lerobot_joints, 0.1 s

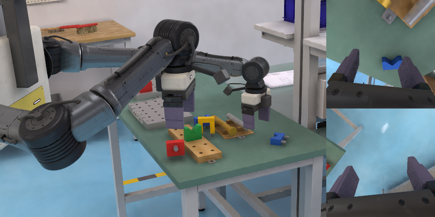R joints 88 28 -64 85 86 -115 56, 576 -159 305, 0 0 -100, 0 -100 0, 94. L joints 79 35 -81 47 81 -85 -16, 686 388 79, 1 0 -100, 47 88 0, 76. Torso joints 277. Base. Camera 846 -1174 699, -27 90 -34, 96 27 -7
{"right_j1.pos": 88.5, "right_j2.pos": 28.0, "right_j3.pos": -63.6, "right_j4.pos": 84.9, "right_j5.pos": 86.0, "right_j6.pos": -115.5, "right_j7.pos": 55.7, "right_grip.pos": 100, "left_j1.pos": 79.0, "left_j2.pos": 35.0, "left_j3.pos": -80.6, "left_j4.pos": 47.2, "left_j5.pos": 81.4, "left_j6.pos": -85.3, "left_j7.pos": -16.4, "left_grip.pos": 81, "t1.pos": 277.3, "forward.pos": 0.0, "left.pos": 0.0, "turn_left.pos": 0.0}

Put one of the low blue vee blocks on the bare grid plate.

{"right_j1.pos": 88.5, "right_j2.pos": 28.0, "right_j3.pos": -63.6, "right_j4.pos": 84.9, "right_j5.pos": 86.1, "right_j6.pos": -115.5, "right_j7.pos": 55.8, "right_grip.pos": 100, "left_j1.pos": 78.3, "left_j2.pos": 35.7, "left_j3.pos": -79.3, "left_j4.pos": 47.6, "left_j5.pos": 81.1, "left_j6.pos": -82.0, "left_j7.pos": -14.3, "left_grip.pos": 81, "t1.pos": 277.3, "forward.pos": -0.1, "left.pos": -0.1, "turn_left.pos": 0.0}
